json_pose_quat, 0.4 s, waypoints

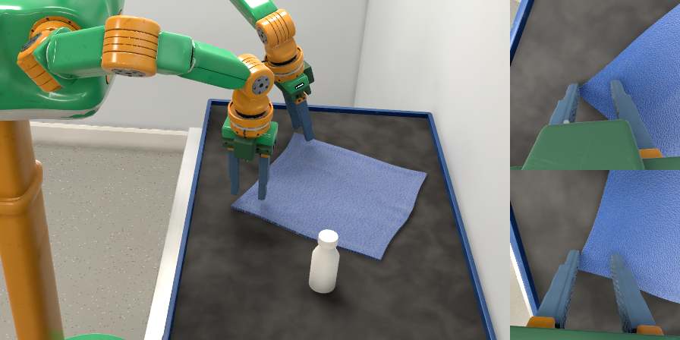R 387 -188 31, 2 10 -99, 98 -21 0, 36. L 479 14 32, 28 15 -95, 48 -88 0, 37. Camera 407 -1184 787, -1 81 -58, 100 4 5
{"right": {"position": [0.387, -0.188, 0.031], "rotation": [0.035, -0.777, -0.627, -0.039], "gripper": 0.036}, "left": {"position": [0.479, 0.014, 0.032], "rotation": [0.039, -0.956, -0.245, -0.157], "gripper": 0.037}}

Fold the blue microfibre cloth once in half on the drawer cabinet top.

{"right": {"position": [0.382, -0.195, 0.022]}, "left": {"position": [0.469, 0.016, 0.022]}}
